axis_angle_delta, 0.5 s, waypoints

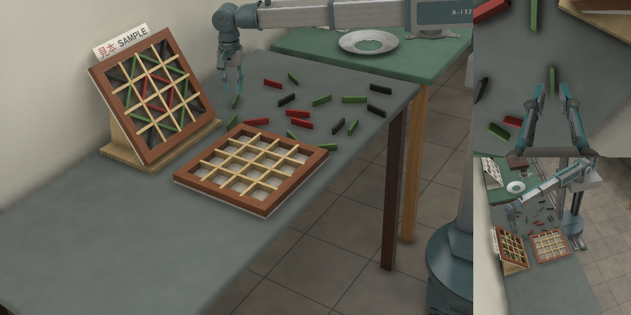R 333 -765 59, 1 0 -100, 41 -91 0, 24. Camera 1592 309 910, -63 -54 -56, -61 79 -9

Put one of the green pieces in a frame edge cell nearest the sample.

position: -0.6 -0.3 -3.7; rotation: -0.15 0.36 -0.92 1.1
